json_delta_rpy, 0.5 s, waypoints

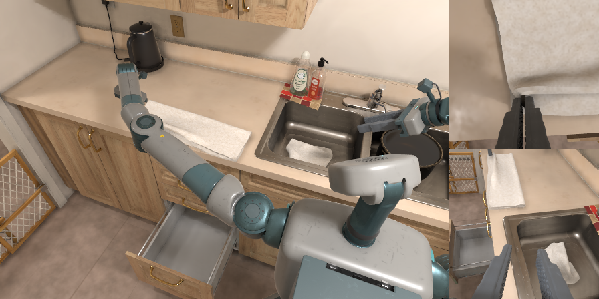R 446 16 1207, 26 72 -64, 94 -34 0, 36. L 473 927 942, 7 18 -98, -2 -98 -18, 5. Camera -374 130 1834, 65 28 -71, 38 -93 -2

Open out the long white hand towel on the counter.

{"right": {"position": {"x": -0.1, "y": -0.3, "z": 0.2}}, "left": {"position": {"x": 2.3, "y": 11.8, "z": 48.5}, "rotation": {"roll": 4.4, "pitch": -3.8, "yaw": -6.4}, "grip": 0.02}}
